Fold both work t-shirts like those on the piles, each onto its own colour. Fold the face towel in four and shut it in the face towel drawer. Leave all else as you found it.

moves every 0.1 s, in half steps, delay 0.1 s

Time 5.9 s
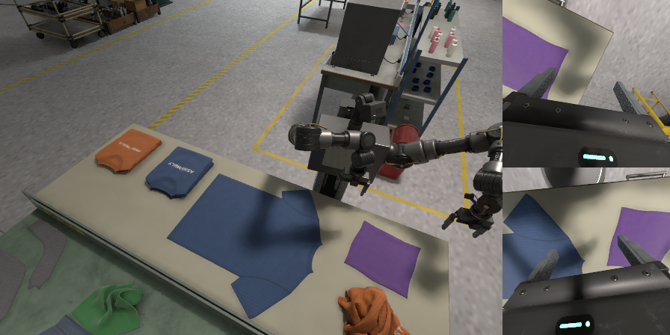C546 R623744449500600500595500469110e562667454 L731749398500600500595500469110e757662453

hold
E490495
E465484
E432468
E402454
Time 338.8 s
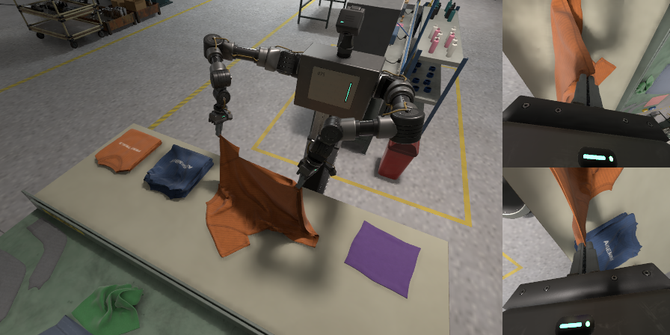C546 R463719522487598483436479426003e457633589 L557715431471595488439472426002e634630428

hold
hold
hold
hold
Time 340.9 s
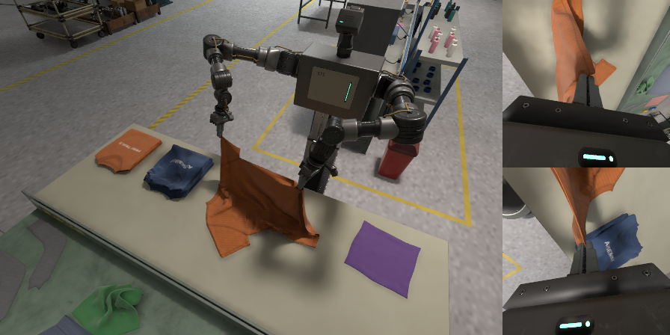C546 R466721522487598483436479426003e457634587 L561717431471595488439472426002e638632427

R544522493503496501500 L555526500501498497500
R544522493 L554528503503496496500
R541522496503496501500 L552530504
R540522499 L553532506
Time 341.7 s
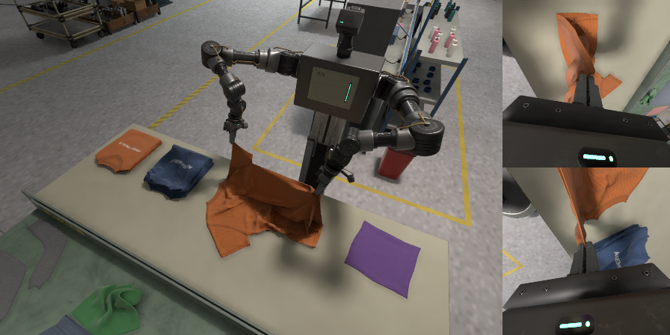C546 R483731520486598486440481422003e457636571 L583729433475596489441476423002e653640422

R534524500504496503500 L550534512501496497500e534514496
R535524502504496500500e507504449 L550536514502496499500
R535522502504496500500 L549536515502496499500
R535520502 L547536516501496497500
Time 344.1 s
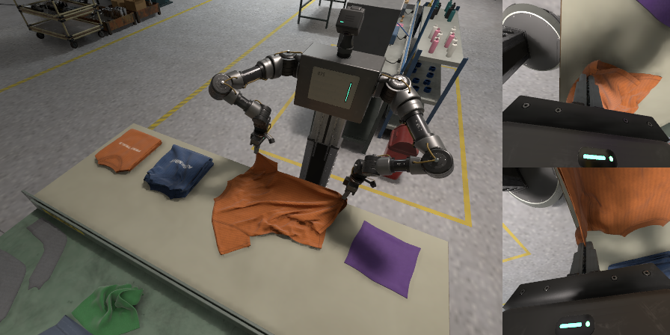C546 R515755529489599501451496413003e470655529 L630775463483598496455489412002e685676428

R505504504502498499500 L507512514502498499500
hold
hold
hold
hold
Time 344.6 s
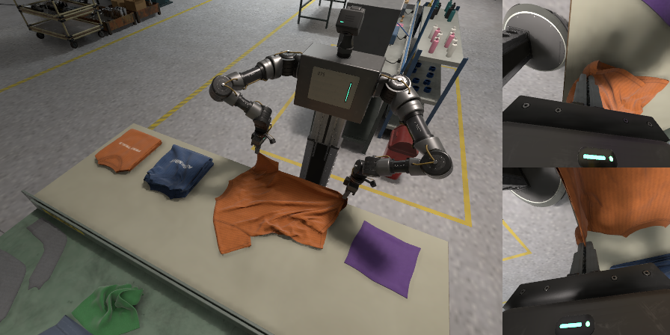C546 R515756529489599502452496412003e470656529 L630776464483599496455489411002e686678429

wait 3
R500496491502500499500 L502500495504500498500
R498492479504500498500 L501500488505500497500
R496488463505500497500 L501502481507500496500
R494488451507500496500 L501502477511500494500
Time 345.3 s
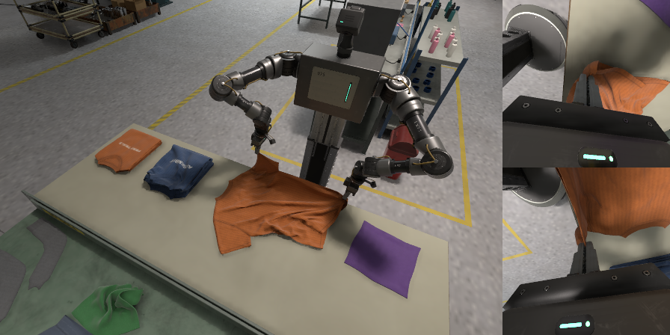C546 R515755525490599504452499412003e470653528 L630776462485599499455492411002e686676429

R495488448509500495500 L502502474511500494500
R497488447509500495500 L501502472511502494500
R493492449507502496500 L500502475511502494500
R492494450507502496500 L498502474511500494500e489484492
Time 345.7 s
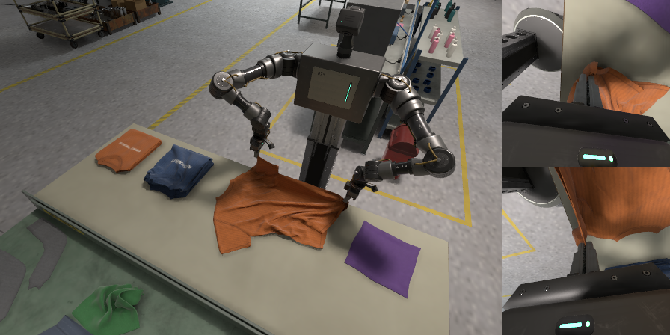C546 R514753516493599509452505413003e471649526 L631776458488599506454500411002e685673428

R487496450509500495500 L496504475511500494500e485486492
R486498448509500495500 L494506476511500494500e483490493
R484504448509500495500 L494508476511500494500
R484506448509500495500 L492506477511500494500
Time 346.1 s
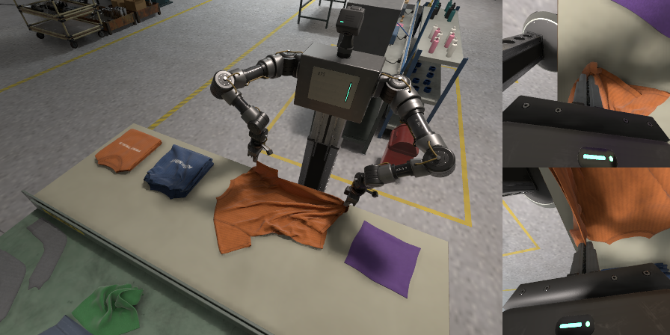C546 R511752504497599516452512413003e474648522 L630777452492599514454509412002e682671426

R484510449507500496500 L493506479509502495500
R485514451507500496500 L493508479508502494500
R485520451507500496500 L492510481508500494500
R484522452507502496500 L491510480508500494500
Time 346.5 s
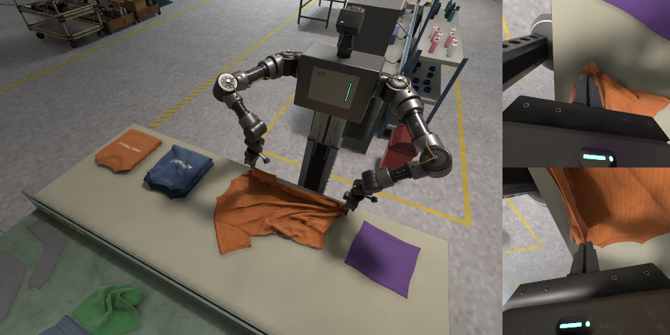C546 R508754496499598521452518414003e478650517 L628779448496598520454515413002e678671426

R485524454507502496500 L494510480508500494500
R487526455507500496500 L494512480506502494500
R486530457508500498500 L493512483506502494500
R485534458508500498500 L494512485506500494500
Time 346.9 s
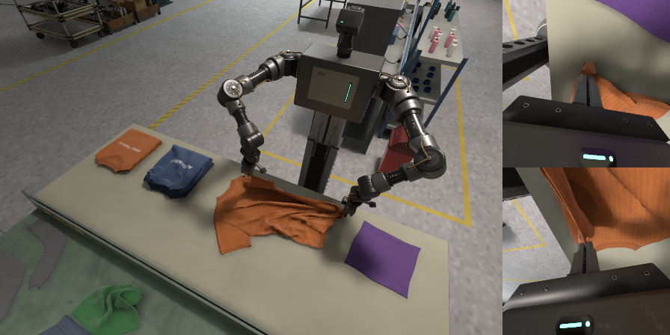C546 R505760485502596527452525416003e485655510 L627781444500597525454522414002e673673425

R483534459507500496500 L494510485506500494500
R482534462505500497500 L494510485504500495500
R486528469504500498500 L493508488503500496500
R491520478504500498500e534532482 L495506491504500498500
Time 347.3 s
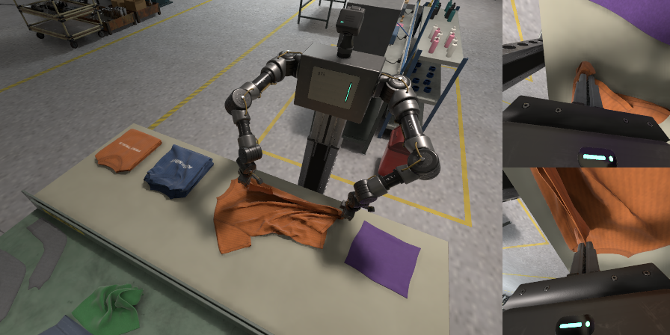C546 R502767478504595531452529417003e494662503 L626783441503596528455526415002e668674426

R493510488
hold
hold
hold
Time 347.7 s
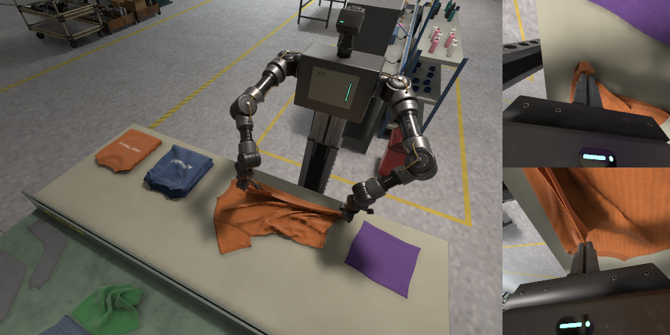C546 R501769476505595532453531417003e497664502 L625784441503596529455527415002e667674426

hold
hold
R502500504 L501500502 B501500500
R504500507 L503500505 B503500501
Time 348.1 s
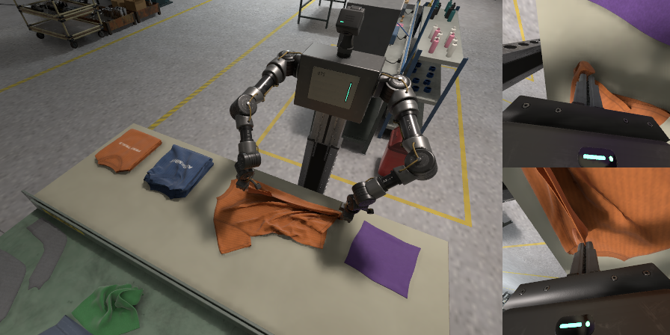C546 R501769476505595532453530417003e496664502 L625784441503596529455527415002e667674426

R506500511 L506500511 B505500501
R507500512 L507500512 B507500501
R507500517 L506500515 B509500500
R508500519 L508500519 B511500501
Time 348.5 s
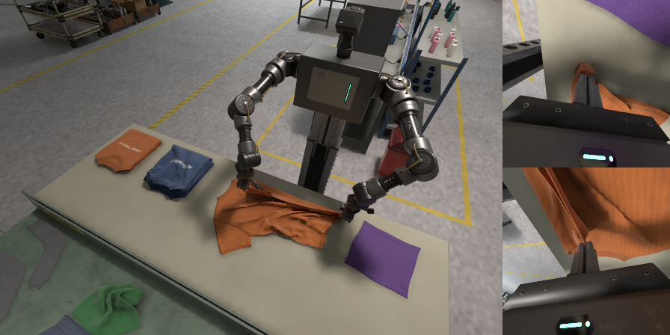C546 R501769476505595532453530417003e493664501 L625784440503596529455527415002e668674423

R509500522 L509500522 B512500501
R511500526 L513500525 B513500501
R513500529 L514500527 B514500501
R513498529500502500500 L514500527500502500500 B515500501
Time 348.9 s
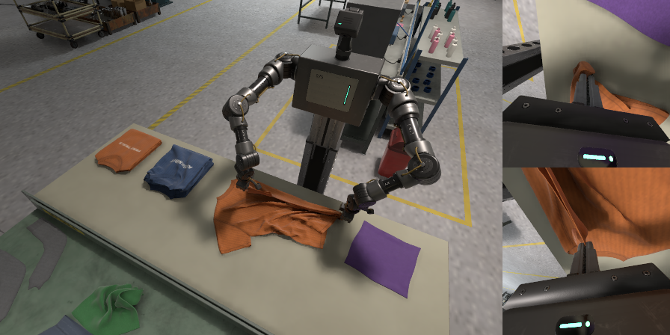C546 R501769476505595532453530417003e486663499 L625784440503596529455527415002e668675419

R514498531 L513500529e506498499 B516500501
R514500531 L513500529 B516500502
R514502531 L513500529 B516500502
R514500531 L514500531 B516500502
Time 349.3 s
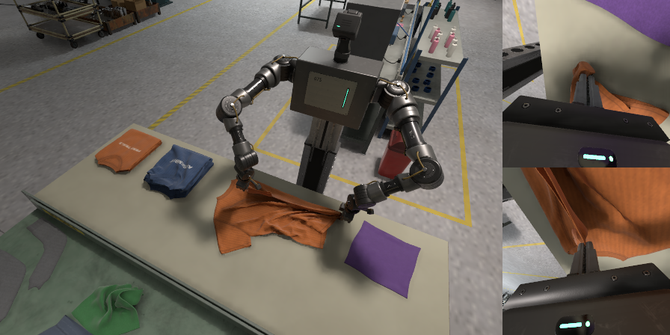C546 R501769475505595532453530417003e479663495 L625784440503596529455527415002e668675413

R515498533 L514500531 B516500501
R515498533 L512500528 B515500501
R511500530 L511500526 B515500501
R510500529502502499500 L510500524499502498500 B514500501
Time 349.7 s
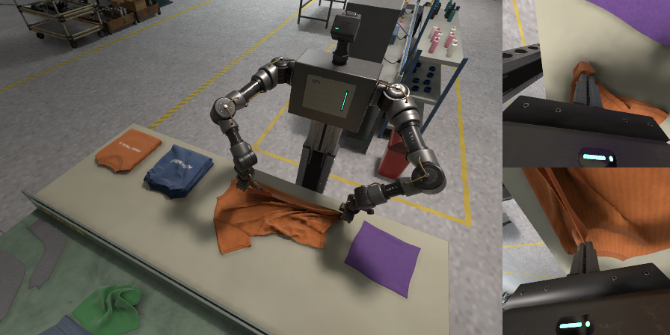C546 R501768475505595532453530417003e473663492 L625784440503596529455527415002e668676408

R510500524 L510498524 B513500501
R509500522 L510500520 B511500501
R510500520 L510500520 B509500501
R509500518 L508500516 B507500501
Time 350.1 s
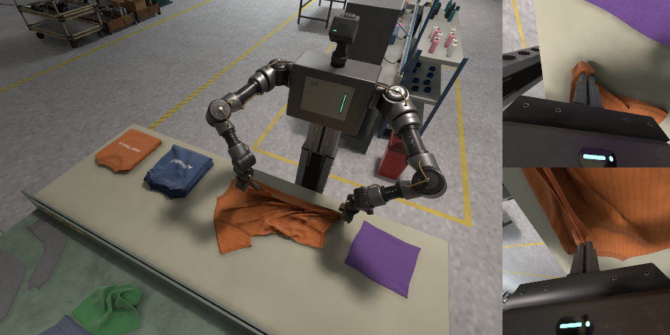C546 R500769475505594532453531418003e469664490 L625784440504596528455527415002e667677405

R507498514 L505498513 B506500500
R501498511 B504500500
L499500503
R499500503
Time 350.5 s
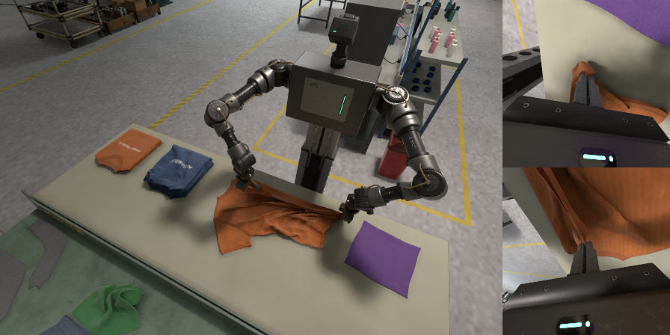C546 R500769475505594532453531418003e468664489 L625784440504596528455527415002e667678403

hold
hold
hold
hold
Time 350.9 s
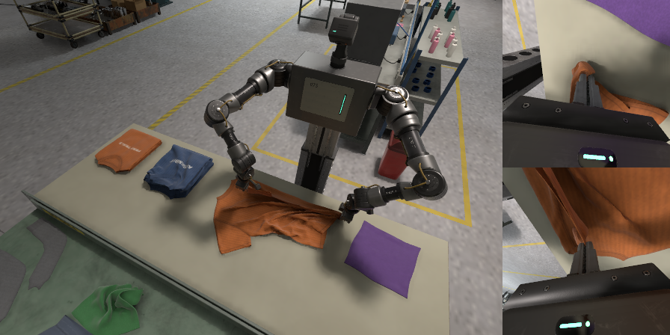C546 R500768475505594532453531418003e468664489 L625784440504596528455527415002e667678403

hold
L500498500
R500498500e498502501 Le502502499
Re496504502 Le503504496
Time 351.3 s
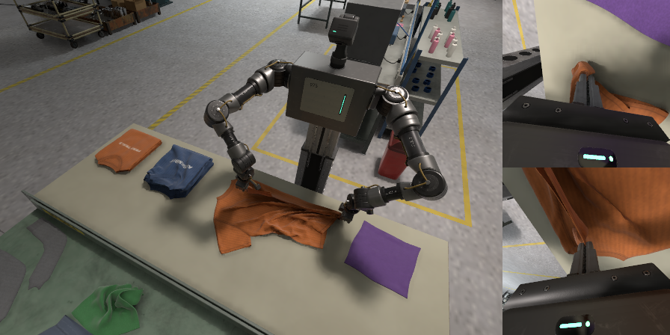C546 R500768475505594532453531418003e468664489 L625784440504596528455527415002e667678403

Re495504503 Le504506495
R500498500e495504503 L500498500e504506495
Re495506503 Le504508495
Re493508504 Le506510495
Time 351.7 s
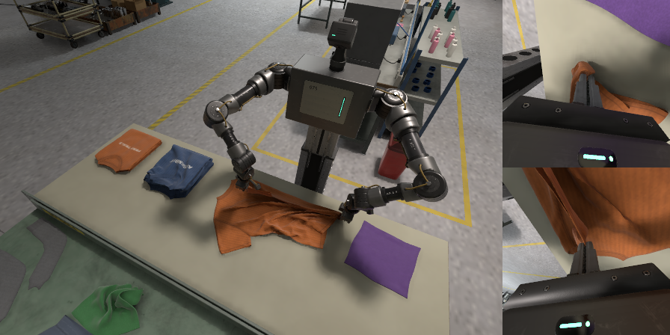C546 R500768475505594532453531418003e466665489 L625784440504596528455527415002e668679402

Re493510504 Le505512493
Re491512505 Le505512493
Re491512505 Le505514493
Re492512506 Le506514495
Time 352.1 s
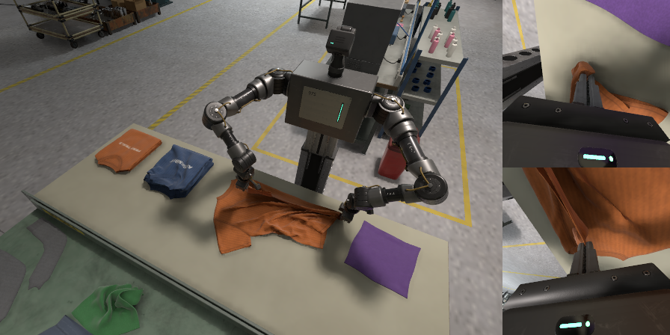C546 R500768475505595532453531417003e465667490 L625784440503596528455527415002e669682401

Re494512505 Le506514495
Re494512505 Le506514495
Re494514505 Le506514495
Re494514505 Le506514495
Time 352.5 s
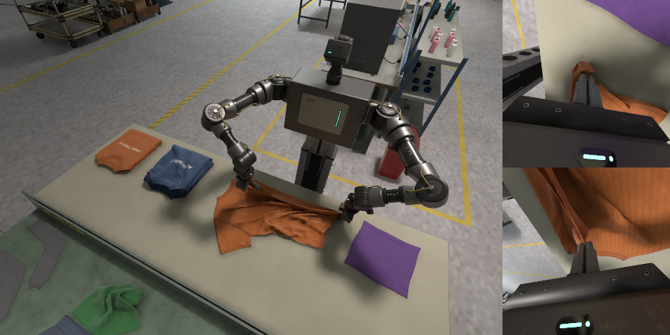C546 R500768475505595532453531417003e463670491 L625784440503596528455527415002e671685400

Re495514507 Le504514495
Re495514507 Le507514496
Re496514506 Le505514497
Re496514506 Le505512497
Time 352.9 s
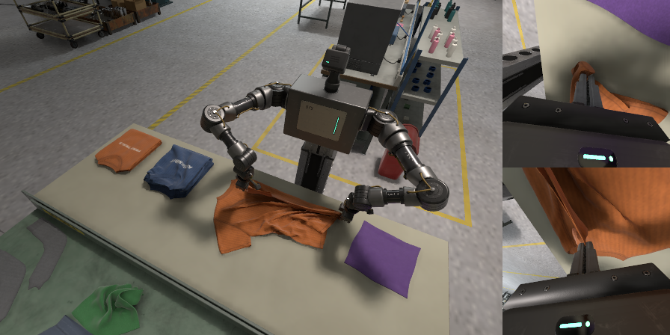C546 R500768475505594532453531417003e462673493 L625784440504596528455527415002e672688399

Re496514506 Le505512497
Re497514508 Le504512498
Re499512507 Le503512501
Re498512505 Le504510500
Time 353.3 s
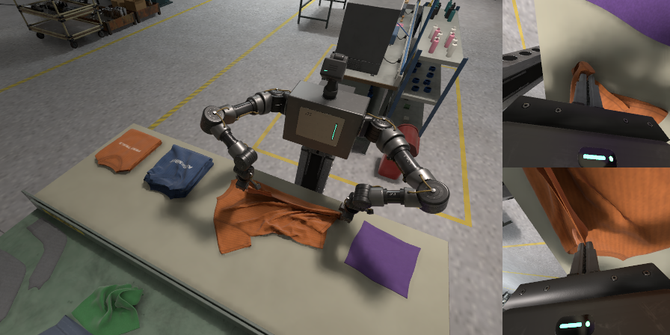C546 R500768475505595532453531417003e462676494 L625784440504596528455527415002e673690399

R500500500e500508504 Le503508501
Re501508502 L501502502
Re501506502 Le502506499
R500502500
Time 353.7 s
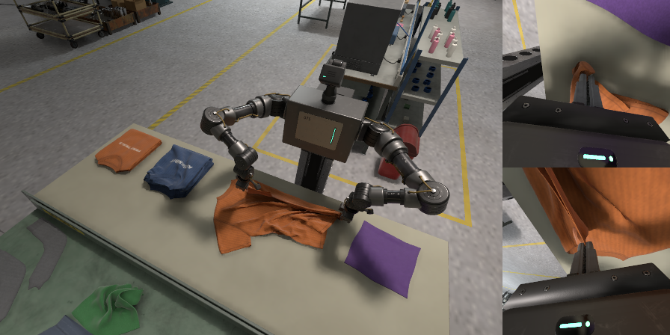C546 R500768475505594532453531418003e462677495 L625784440504596528455527415002e673691399

L500502500
R500500500
hold
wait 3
R499506494502500499500 L499502498502500499500
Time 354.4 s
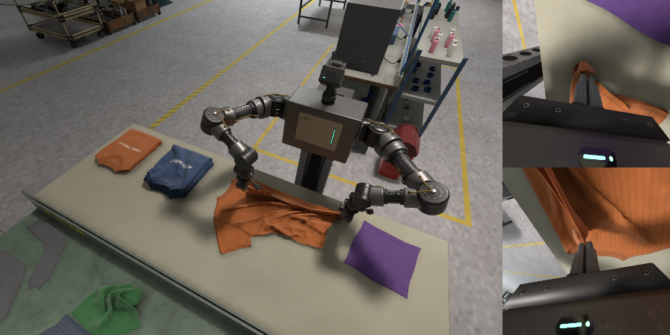C546 R500768475505594532453531418003e462677495 L625784440504596528455527415002e673691399

R498512487504500498500e514500484 L498504496504500498500
R498518479507500496500e524496472 L497506495507500496500
R498522470509500495500e533494463 L498508492511500495500
R499528467509502495500e537500459 L497510490510502493500
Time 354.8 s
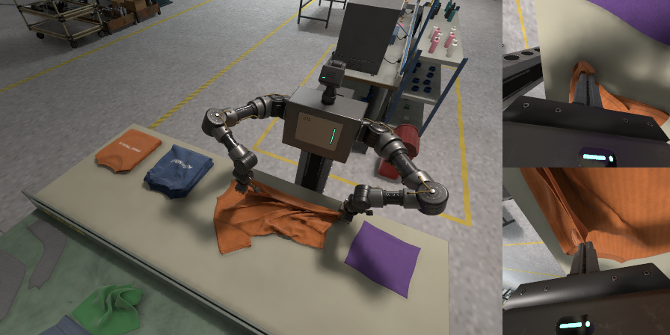C546 R500772471507593537453536419003e466677490 L624785439506594533456532416002e672692399

R497532468509502495500e533506463 L495512489510502493500
R496532471509500495500e531520464 L493512490512500492500
R497532472509500495500 L495512491512500494500
R501534475509500495500 L495514491512502494500
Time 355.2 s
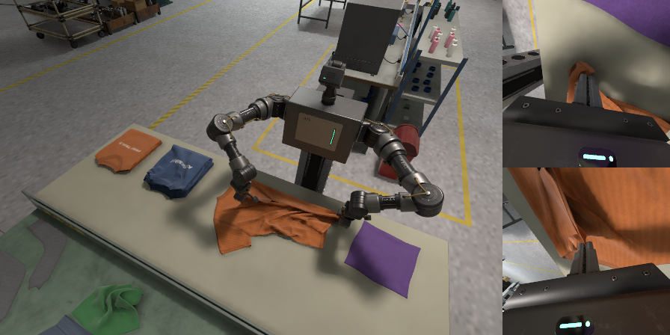C546 R499778465511590543454543422003e472680483 L623787437511591540457540419002e668694398

R501534475509502495500 L497516490512502494500
R502536477510504497500 L497516490512500492500
R503536479510506497500 L495514489512500492500
R502538481509506500500 L493516490513502491500
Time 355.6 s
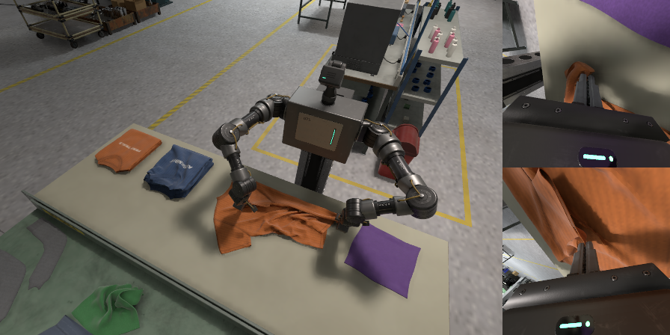C546 R500785460514586549453549426003e480688476 L622790435515587547458549423002e664697398

R501538484509506500500 L493516490513502491500
R500534487507506501500 L495514491510500493500
R500524491504504500500 L497510495506500495500
R501512497 L499506498
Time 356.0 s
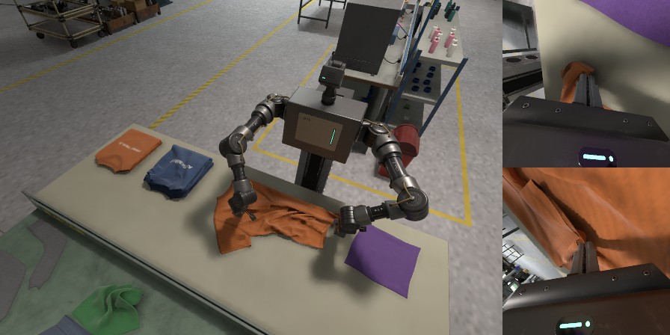C546 R499792458516584553451553431003e487695471 L621793433520582553461557427002e658699397

L500502500
hold
R500500500
hold
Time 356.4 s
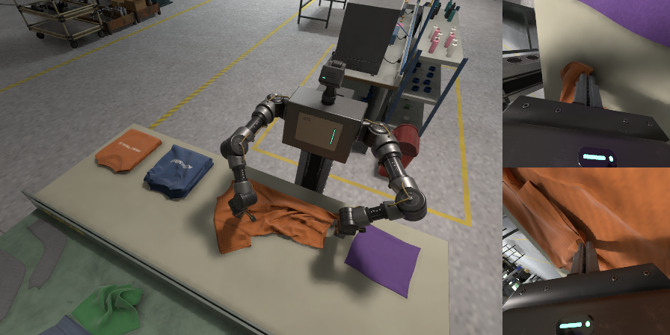C546 R500792458516584553451553431003e487695471 L621793433521582553461557428002e657700397

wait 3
R500500500500500500506 L500500500500500500514
L500500500500500500507
R499498498501502502511 L500500500500500500514
hold
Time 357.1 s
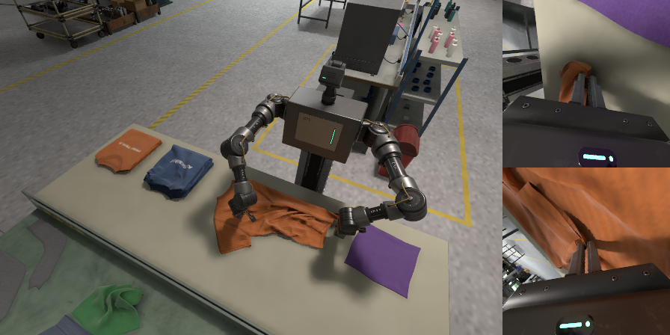C546 R500792457516584553451553431014e487695471 L621793433520582553461557428015e657700397

R500496500500500500508 L499498498502500499515
R500496500
L499496498500500500500
hold
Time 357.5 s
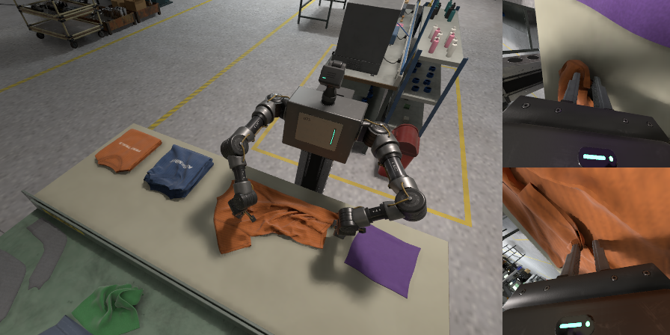C546 R500792457516584553450553431024e487695470 L621793432521582554461558428024e657699397

hold
hold
R496492493498500501500 L495492494498500501504
R493482486494500501504 L491482487495500503500
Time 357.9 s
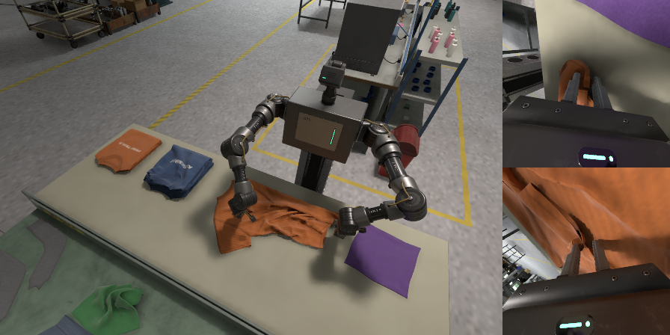C546 R499791456516584552450552431024e487694470 L620792431520582553461557428024e657699397

R489468474490500503500 L486470478489500505500
R486460469484500504507 L484462472486500507503
R485458463479500506500 L479460472479498508500
R485460461475500508503 L476460474475496508500
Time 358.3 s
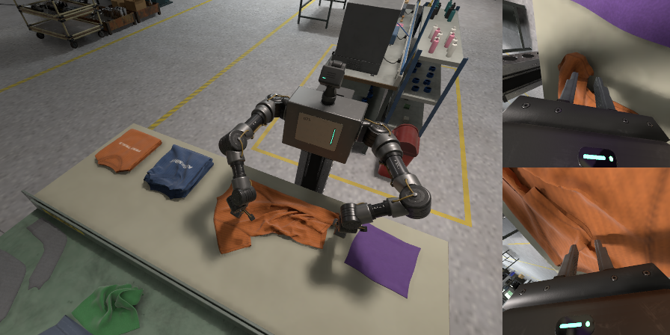C546 R497784451513589543449544426031e484687473 L617786427516588545459548422031e659693397

R485466463473498509500 L473466478472496507500
R487470466474498506500 L471472483472494507503
R491478473479498506500 L477478489476494506500
R494482480484498504500 L483484493482496505500e496476500
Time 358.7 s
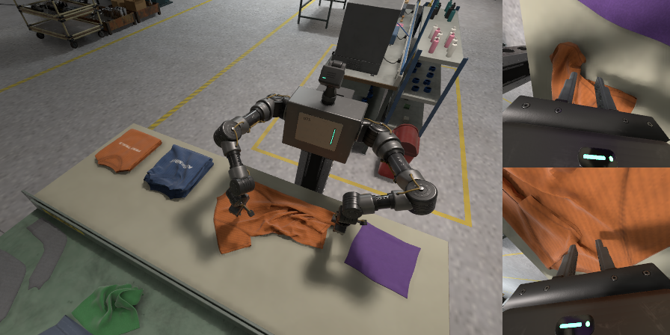C546 R494778444508596528448528419034e479680477 L612780423510595529460530414034e660687397

R500492491490498503500 L491492496490498503500
R500496496496500502505
hold
R500500500
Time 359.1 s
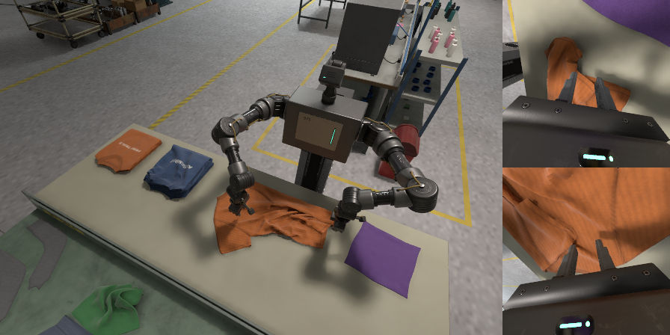C546 R494777442506597524448524418039e478679478 L611779423509597525460526412034e659685397

R501500502500500500497
hold
hold
hold
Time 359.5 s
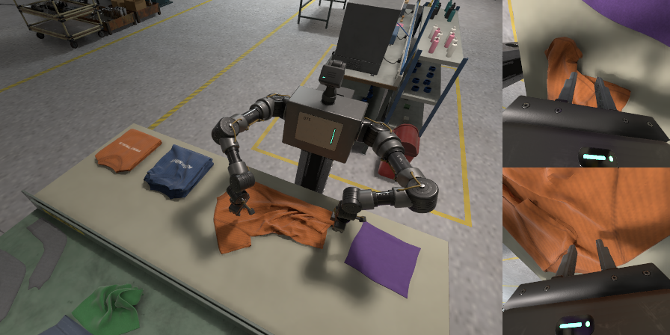C546 R494777443506597524448524418036e477679478 L611779423509596525460526412034e659685397

B505500500
B517500500
B530500500
B536500500
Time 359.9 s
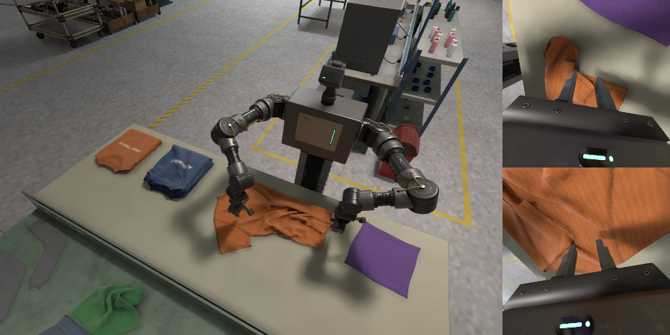C546 R492776438506597523448523418036e474679473 L609778418509597524460526412034e656685391

B531500500
B517500500
hold
hold
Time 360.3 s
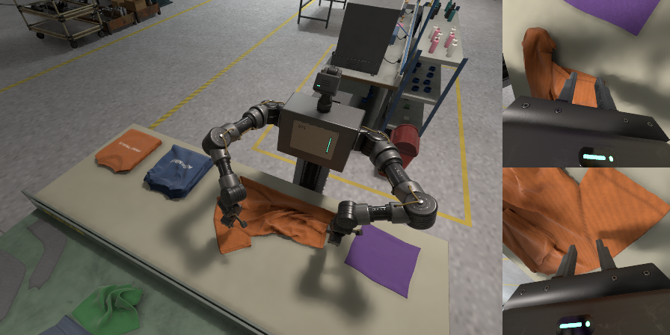C546 R486778427507597525448525418036e470678465 L603779407509596526461527412034e653685384

hold
L503498505498500501500
hold
L494508488
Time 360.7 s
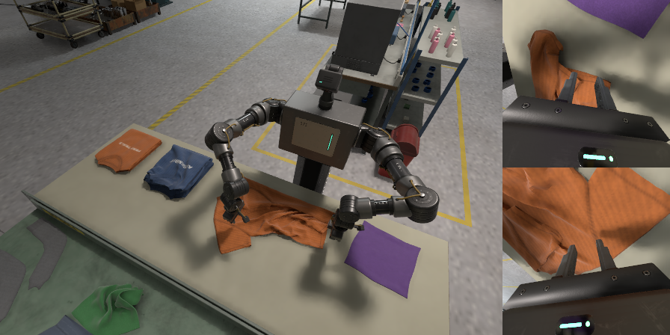C546 R488776430506597524448523418036e471679465 L605778410509597524460525412034e653685384

hold
hold
hold
hold
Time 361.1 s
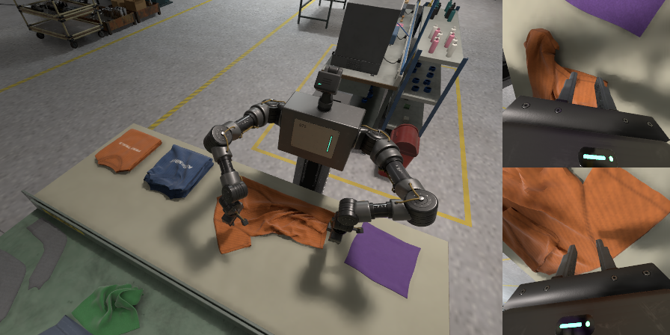C546 R488776430506597524448524418036e471679465 L604778410509597524460526412034e652685384

R491508482498500501500 L493506495496500502500
R484514463494498501503 L485512492492498502505
R477518446487496502500 L478516491488496504500
R474522435484494504504 L471518492484496504503
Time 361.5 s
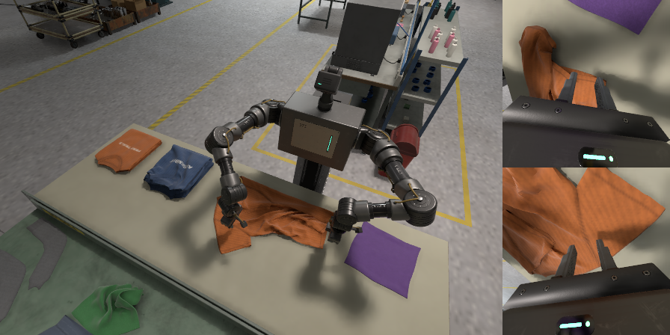C546 R485779423506598520449520416039e473680463 L602781408507598520461521410036e651686384

R467526427482494505500 L468522489482496505500
R467528422482494505500e527538477 L469524487482494505500
R466528421482496505500e528544477 L469524487481494507500
R467526422482496505503e532544475 L470522490481494507500
